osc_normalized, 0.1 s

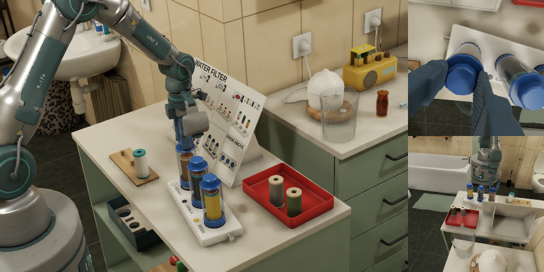R 467 309 967, 0 0 -100, 21 -98 0, 36. Base. Camera 394 -1164 1838, 7 86 -50, 98 -14 -10

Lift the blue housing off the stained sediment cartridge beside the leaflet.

[0.004, 0.007, 0.013, 0.000, -0.003, 0.028, 1.00, 0.000, 0.000, 0.000]
